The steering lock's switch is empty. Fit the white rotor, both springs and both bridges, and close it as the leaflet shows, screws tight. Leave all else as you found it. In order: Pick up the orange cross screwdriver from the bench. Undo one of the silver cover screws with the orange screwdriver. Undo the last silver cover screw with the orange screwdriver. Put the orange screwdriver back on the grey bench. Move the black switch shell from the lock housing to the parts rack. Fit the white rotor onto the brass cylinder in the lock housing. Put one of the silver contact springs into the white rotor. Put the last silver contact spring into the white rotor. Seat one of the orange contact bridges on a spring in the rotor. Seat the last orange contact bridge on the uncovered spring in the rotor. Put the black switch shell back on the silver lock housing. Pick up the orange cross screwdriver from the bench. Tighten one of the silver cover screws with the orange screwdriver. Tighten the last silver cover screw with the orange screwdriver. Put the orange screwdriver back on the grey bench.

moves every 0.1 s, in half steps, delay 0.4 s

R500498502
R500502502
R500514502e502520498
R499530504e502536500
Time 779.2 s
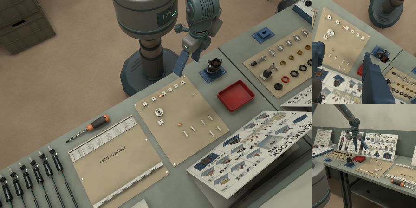C563 R530694393501600500570499571090e505564457

R499544504e503546496
R502548502e503548493
R502546502e503548494
R499544504e503546496
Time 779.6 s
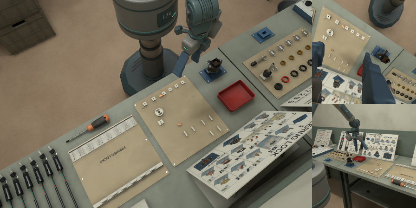C563 R530697393501600500570499571090e505565457

R499538504e500542498
R500536502e502542498
R500530502e500540502
R499520504e499532506
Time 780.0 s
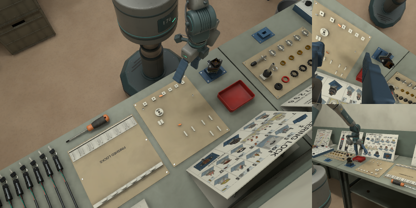C563 R530707393501600500570499571090e505575456

hold
hold
hold
hold
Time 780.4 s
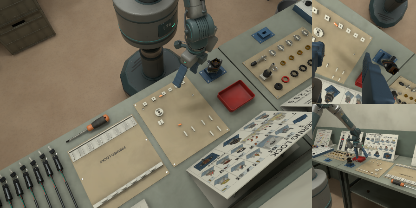C563 R530715393501600501570499571090e505584457

hold
R481498492498510502500
R459502482495524503500
R433504469493538503500
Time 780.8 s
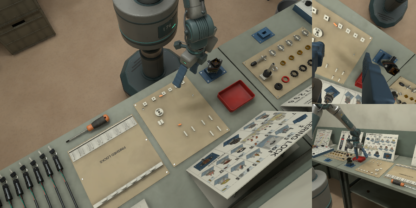C563 R530715393501600500570499571090e505585457

R414506461491548504500
R401508455489556506500
R393508451489560506500
R390508448489562506500
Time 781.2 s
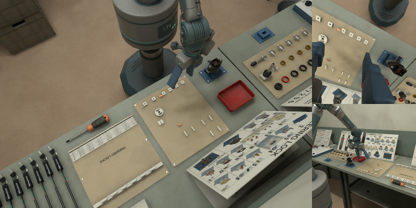C563 R524716390499600498578501562090e503586457

R390510448487562506500
R390508448484562507500
R389508450484562507500
R389508450483562505500
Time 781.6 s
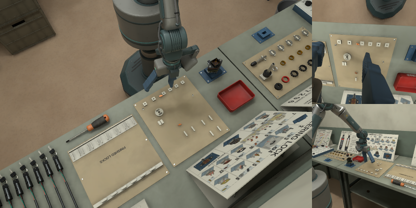C563 R503718379494600493597507524090e496587452

R389508450483562505500
R389508450483562505500
R390508448481560504500
R393508451481558504500
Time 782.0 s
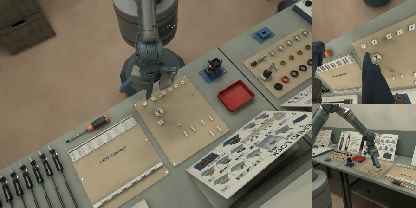C563 R479721368486598488597511477090e487592446

R401506455483554505500
R418504462485546505500
R434504471487536504500
R460510484491522502500
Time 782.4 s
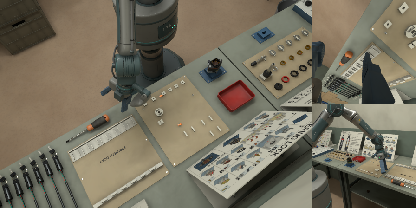C563 R455723356478596484576507436090e478598439

R481516494493510503500
R496510499
hold
hold
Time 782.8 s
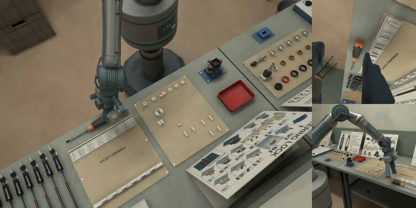C563 R439725348472595484552501415090e471605433

hold
hold
hold
R501494504
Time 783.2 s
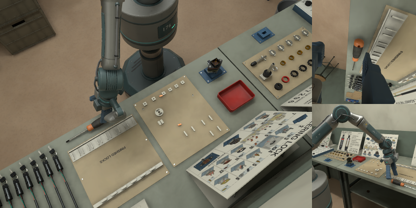C563 R437727347470594482550500414090e470607432

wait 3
R500498502500500500462
hold
hold
R499496504
hold
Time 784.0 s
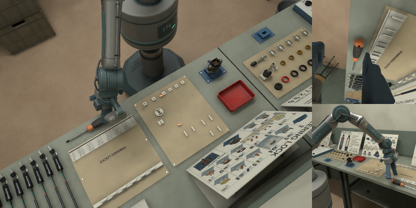C563 R437727348470594482550500414090e470607432

hold
hold
hold
hold
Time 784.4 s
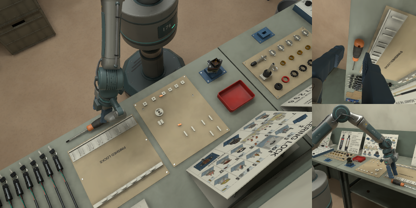C563 R437727348470594482550500414052e470607432

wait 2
R494516501500500500488
R486534499500498498500
R486544499
R488540500
R493534503
R497526504
R501512504
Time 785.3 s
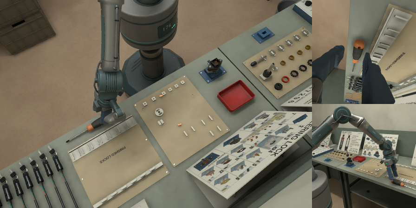C563 R436731347471594483551500414047e469609430

hold
R500496502
hold
R500498502
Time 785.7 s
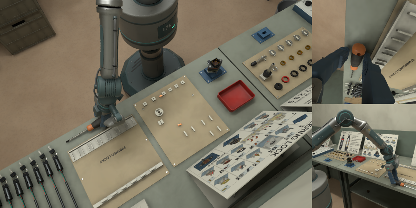C563 R434739347471594483551500414040e467614427

R499500504
R499504504
R499506504
R502506502
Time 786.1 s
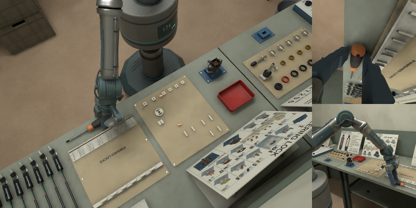C563 R434740347471594482551500414040e467614427

R500496502
hold
hold
hold
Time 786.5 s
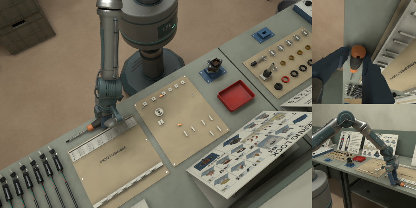C563 R434741347471594483551500414040e467615427

hold
hold
R502498502500500500460
hold
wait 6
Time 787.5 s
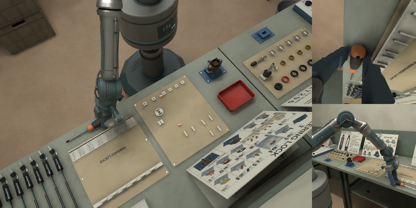C563 R434741347471594483551500414040e467615427

hold
hold
R500476502
R505452505502496500500
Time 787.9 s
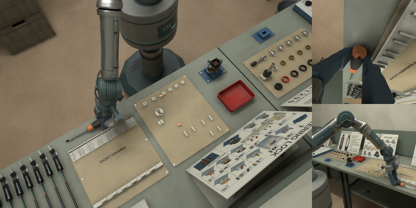C563 R434741347471594483551500414032e467615427

R523438517509474506500
R547440529516448511500
R567448541524426515500
R579454546529414518500
R584458549531410518500
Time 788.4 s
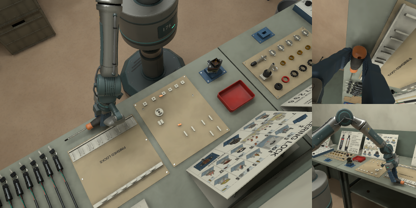C563 R435735348471594483554501416032e468612428

R584458551533408519500
R584456551533408519500
R584456551533410521500
R584456551531410520500
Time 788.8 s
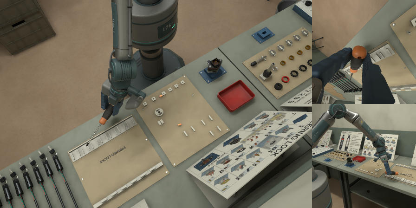C563 R450724356470594482589522461032e476601436

R584458549531408520500
R584458549533410521500
R584456549533410521500
R584456549532410522500
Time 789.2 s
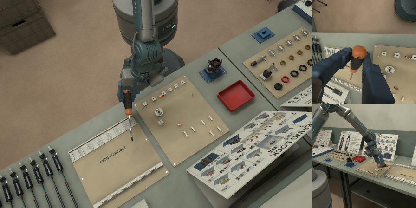C563 R468716367467593483587537532032e486591446

R584456549532410522500
R584458549532410522500
R583458546532412524500
R575466543530420522500
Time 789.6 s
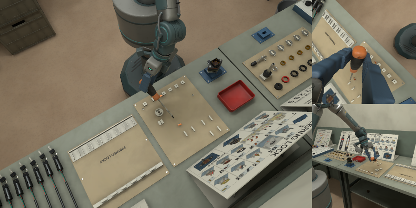C563 R486707377465592481539533586032e494584457

R566480537525434519500
R553506531514460511500
R542526526506484503500
R529532520
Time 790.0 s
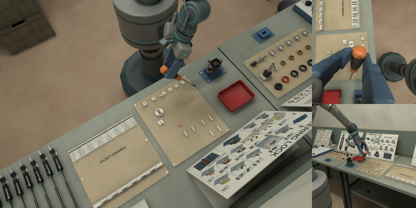C563 R504698388462590478471512595032e501579468

R520524514
R509512508
hold
hold
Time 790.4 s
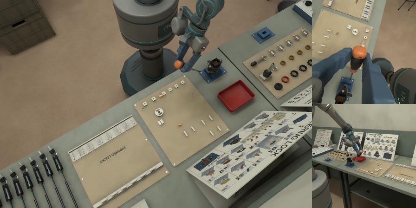C563 R515701394461589476447500585032e506579471

hold
R502496502
hold
hold
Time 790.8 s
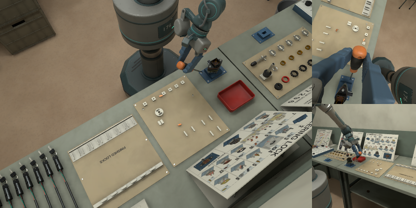C563 R516704395462589476448500585032e508580469

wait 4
R509510508
R520520514
R521522516500500502500
R517514516500500500500
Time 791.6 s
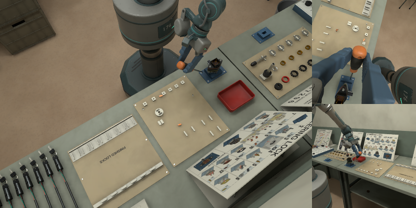C563 R517704395462589476448500585032e508580469

R521500516505500493500
R529486520510500488500
R532478522511500484500
R532476522511500484500
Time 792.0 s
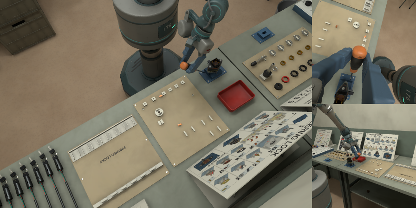C563 R520708397461589476448500585032e511581468

R531478520511500484500
R531482520513500484500
R530482522513500484500
R534484523514500482500
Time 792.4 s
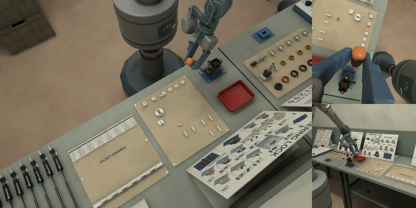C563 R526705401468593482448499585032e510580470

R534486523511500484500
R534488523512502482500
R536488525514502480500
R534490525514502480500
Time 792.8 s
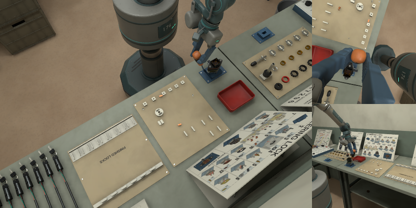C563 R533702405478597490447497585031e508578473

R534494523514502482500
R532496522511502484500
R521496516508500489500
hold
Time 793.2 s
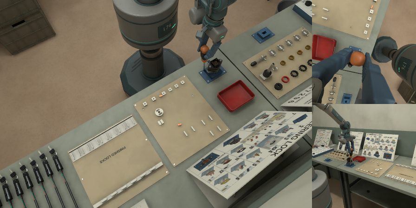C563 R540700409489599498448496585031e507578474

hold
hold
R491490496503500496500
R482482488505508495500
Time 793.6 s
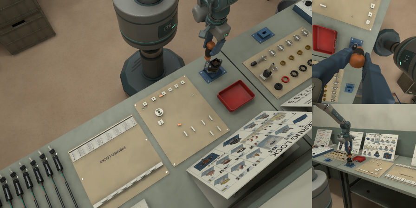C563 R546699413497600504448495585031e507577474

R486480487503548496500
R498480491500588502500
R507480495497606504500
R511478494498608502500
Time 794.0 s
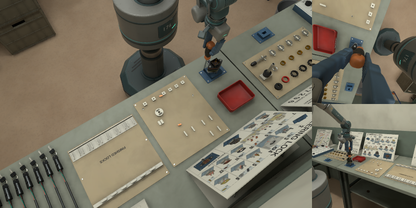C563 R545698412499600506448494585031e507577474

R514476492498608500500
R512476490498608500500
R509476487498610500500
R505476485498610498500
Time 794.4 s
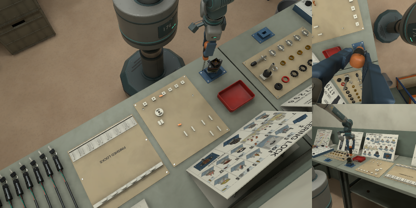C563 R545694410502600506510494599031e505577474

R503476484498610498500
R501476486498610500500
R497476485498610502500
R495476485498608500500
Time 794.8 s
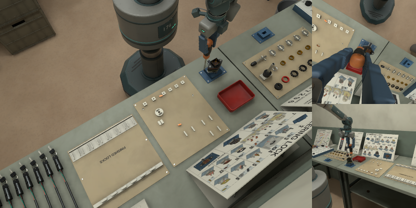C563 R547689407505600502580494560031e504576476

R492476488498608500500
R490476490498610500500
R491476492498610500500
R494480497498610500500
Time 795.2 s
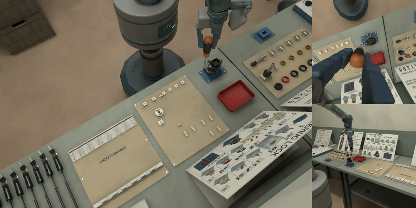C563 R547685403505600497598495482031e503575478

R500482502498610502500
R501484504498604502500
R500490502498564500500
R500494502500522500500
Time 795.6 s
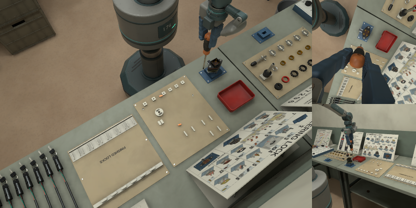C563 R545680400502600494554494416031e502575479

hold
R499498504500500500500
hold
R498498502500502500500
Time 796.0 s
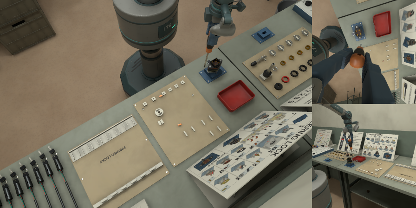C563 R545678400498600494498494400031e503575479

hold
R500496502
hold
hold
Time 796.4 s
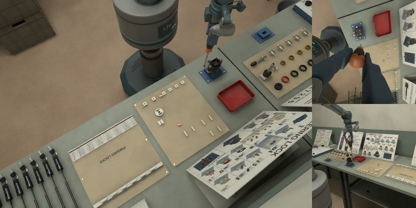C563 R545678401497600494497494400031e503575479

hold
hold
hold
hold
R511500508500500498500
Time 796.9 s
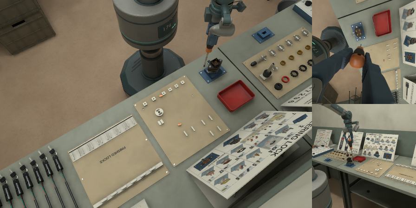C563 R545678401497600494496494400031e503575479

R522500512501500496500
R528500513503500496500
R526500513
R517504509
R509504506500500498500
R501502504
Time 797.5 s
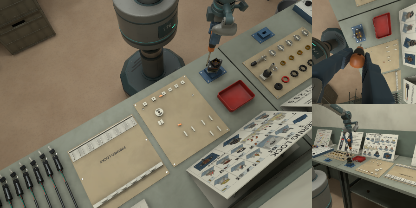C563 R548679402499600495496495400031e504575479

hold
R500498502
hold
hold
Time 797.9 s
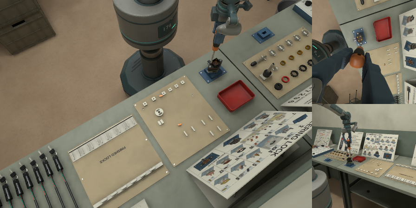C563 R552680403500600496496496400031e505575478

hold
R499500504
R499504504
R500506502
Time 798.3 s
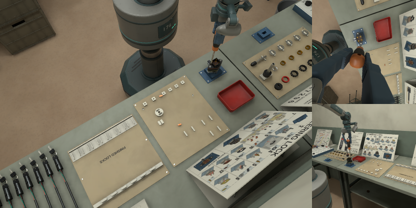C563 R552680403500600496496496400031e505576478

R498508502
R498508502
R500508502
R500508502
R500498502
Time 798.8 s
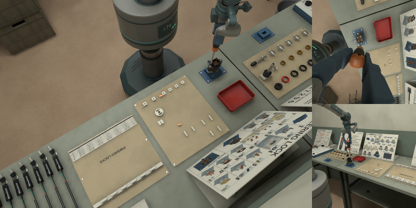C563 R552682403500600496496496400031e505576478

hold
hold
hold
hold
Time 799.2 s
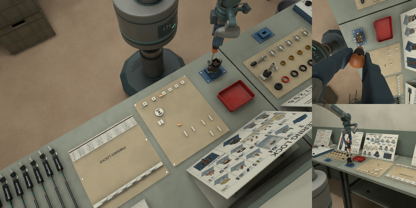C563 R552683403500600496496496400031e506576477

hold
R499500504
R499502504500492500500
R503502505500452500500
R507502505502412500500
R509502506502392500500
R509502508502388500500
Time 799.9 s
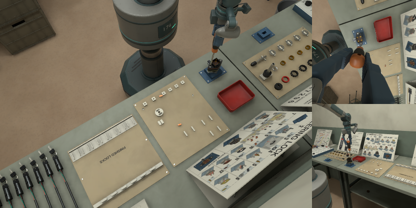C563 R552683403500600496496496400031e506576477

R506500511502388500500
R504500513502388500500
R502500513502386500500
R500500512502388500500
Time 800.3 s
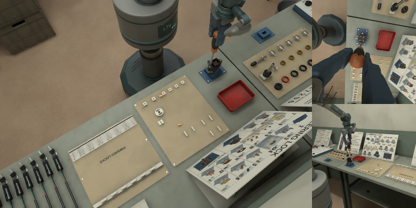C563 R553683404502600496549496413031e506576477

R498500512502388500500
R495500513502388502500
R494500511502388502500
R492500511502388502500
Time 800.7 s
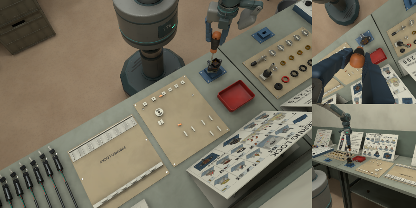C563 R554683406504600499598496478031e506576478

R490500508502388500500
R489500506502388500500
R489500504502388502500
R489500502502388502500
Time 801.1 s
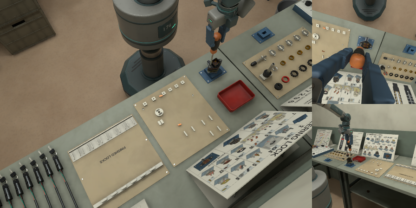C563 R554683408503600502581496558031e506576478

R490500500502388502500
R490500498502388502500
R491500496502388502500
R493500495502388500500
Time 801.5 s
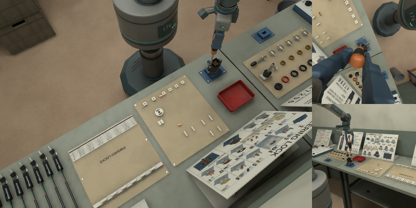C563 R552683408501600504522496598031e506576478

R493500493502388500500
R497500493500388500500
R499500494500388500500
R501500494500396500500
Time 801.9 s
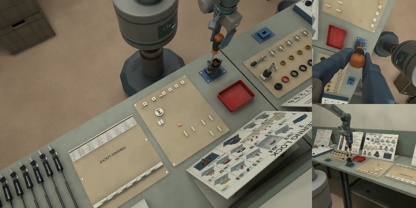C563 R550683408497600503434496575031e506576477

R500500498500434500500
R500500502500476500500
hold
hold
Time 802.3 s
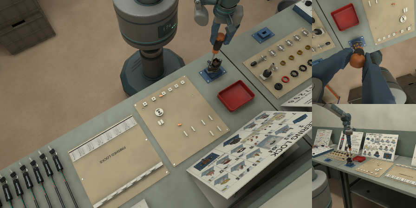C563 R549683406496600500400496500031e506576477

R500496502
R499492504500508500500
R498492508500550500500
R498494512500594500500
R500498512498614500500
